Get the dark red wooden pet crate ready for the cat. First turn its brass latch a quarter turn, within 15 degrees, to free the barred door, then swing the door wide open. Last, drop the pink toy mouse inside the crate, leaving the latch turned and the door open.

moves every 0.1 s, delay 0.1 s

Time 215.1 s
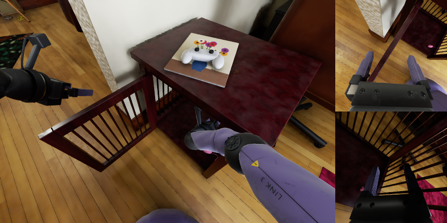C555 R552630330563535569568432473048e542566273 L438573322524573564594500465068e403535240

R459489473500498503500
R458487472503500504500
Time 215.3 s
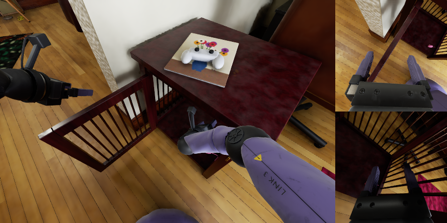C555 R543628324561537570570433475048e541563275 L438573322524573564594500465068e403535240

R458485472504501508500
R460482473505501511500
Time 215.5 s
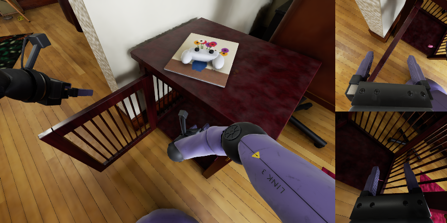C555 R533624318559538571574438472048e539562275 L438573322524573564594500465068e403535240

R461479475504502515500
R462476476503503519500
